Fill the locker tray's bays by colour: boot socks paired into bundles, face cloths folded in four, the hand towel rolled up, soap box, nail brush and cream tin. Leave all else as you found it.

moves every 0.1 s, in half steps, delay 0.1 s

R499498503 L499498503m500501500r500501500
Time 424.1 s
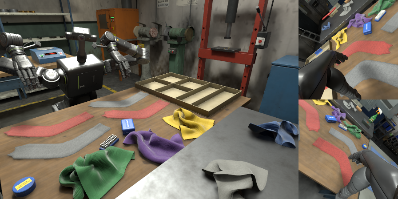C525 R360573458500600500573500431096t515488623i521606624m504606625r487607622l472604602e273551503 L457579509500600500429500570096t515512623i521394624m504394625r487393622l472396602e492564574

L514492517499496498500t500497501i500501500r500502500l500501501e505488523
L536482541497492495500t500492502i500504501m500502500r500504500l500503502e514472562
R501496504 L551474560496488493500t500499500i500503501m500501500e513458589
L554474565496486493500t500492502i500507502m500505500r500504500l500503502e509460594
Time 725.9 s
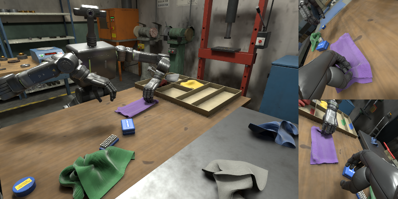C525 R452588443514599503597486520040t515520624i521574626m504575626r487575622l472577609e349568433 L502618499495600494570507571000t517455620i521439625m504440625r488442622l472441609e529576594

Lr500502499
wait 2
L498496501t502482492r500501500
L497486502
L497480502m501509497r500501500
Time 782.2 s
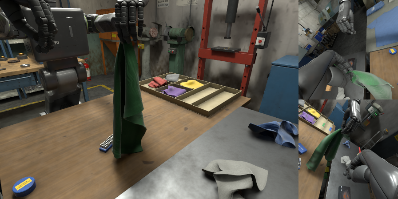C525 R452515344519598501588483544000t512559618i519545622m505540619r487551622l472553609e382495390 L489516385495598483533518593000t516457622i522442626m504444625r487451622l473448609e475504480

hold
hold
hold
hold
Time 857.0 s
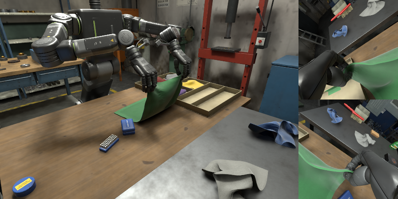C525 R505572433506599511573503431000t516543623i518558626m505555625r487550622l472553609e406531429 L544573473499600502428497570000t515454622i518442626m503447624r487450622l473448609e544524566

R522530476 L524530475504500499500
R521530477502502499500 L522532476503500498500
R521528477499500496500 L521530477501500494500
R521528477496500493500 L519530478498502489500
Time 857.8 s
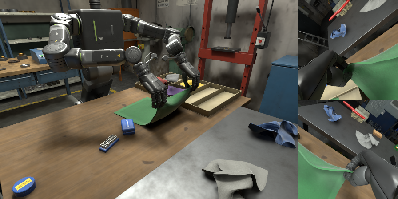C525 R515585422510599510573500431000t516543623i518558626m505555625r487550622l472553609e412537433 L555587463505600505429500570000t515454622i518442626m503447624r487450622l473448609e539530556

R516526480493500493500 L516528477495500489500
R512526482492502491500 L516524480495500489500
R510526486488502489500 L510524486490500488500
R508524490485500484500 L505522490485500484500
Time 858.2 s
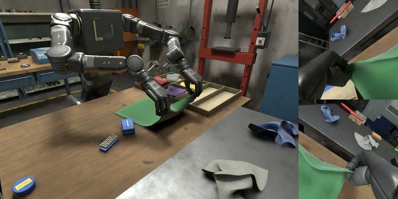C525 R519592417515599505572492431000t516543623i517558626m505555625r487550622l472553609e414540435 L559594457513599502429508570000t515454622i518442626m503447624r487450622l473448609e536532551

R504522495484500482500 L502522496484500482500
R502520496484500482500e487524509 L501520497484500482500
R501520497484500482500 L501520497482500483500
R499520496485500484500 L501520497483500485500
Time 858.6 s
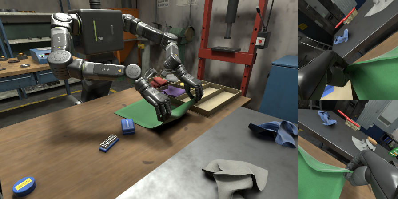C525 R521597415525597496571479433000t516543623i517558626m505555625r487550622l472553609e411546437 L561598455523597493431521569000t515454622i518442626m503447624r487450622l473448609e535538553

R499512498491500489500 L500512500489500490500
R500502500495500496500 L500502500
L498498501499500498500
hold
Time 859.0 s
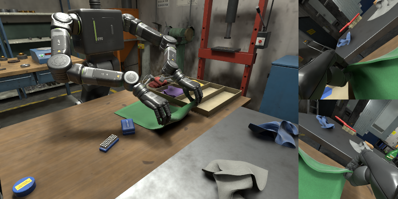C525 R521600413534593487568466435000t516543623i517558626m505555625r487550622l472553609e409550438 L562602453531594484433534566000t515454622i518442626m503447624r487450622l473448609e533542554

hold
hold
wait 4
R495504503493500493500 L499504506493500493500
R492512505484502487500 L495512508486498485500
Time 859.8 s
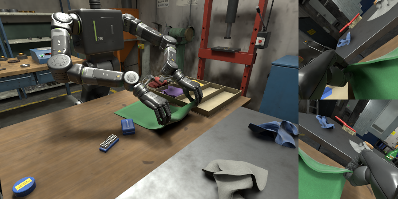C525 R521600413534593487568465436000t516543623i517558626m505555625r487550622l472553609e409550438 L562602453532593483433535566000t515454622i518442626m503447624r487450622l473448609e533542554

R490520507480502484500 L492518510484500482500
R490518507480502484500 L491516508484500482500e489526509
R489520505480502484500 L491518508482500483500
R487520506481502486500 L490518507482500483500
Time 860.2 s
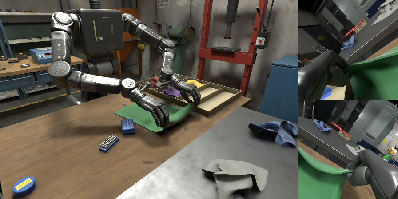C525 R520604414544586474563450441000t516544623i517558626m505555625r487550622l472553609e406558443 L561605455543586473438550561000t515454622i518442626m503447624r487450622l473448609e532547557

R487520509484502487500 L489520509486500485500
R488518510485502488500 L489518512489500486500
R486518511486502490500 L488518515490500488500
R484516513486502490500l500499500 L484518515488500489500
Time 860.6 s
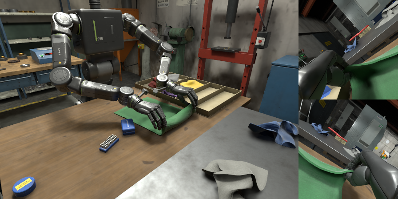C525 R518608415550579465558439446000t516544623i517558626m505555625r487550622l472553609e402566449 L559608456551579466444561556000t515454622i518442626m503447624r487450622l473448609e529553559

R483518511486502490500 L484518515488500489500
R485516510489502490500 L485516514488500489500
R491510508493502493500 L492510510
hold
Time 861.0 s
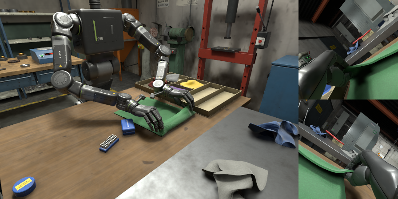C525 R514612417556571457552430451000t516544623i517558626m505555625r487550622l472552609e400572455 L557613458558571459449570550000t515454622i518442626m503447624r487450622l473448609e525558560

L498498501
R498498501
hold
L498498501
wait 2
R496498505 L498500504
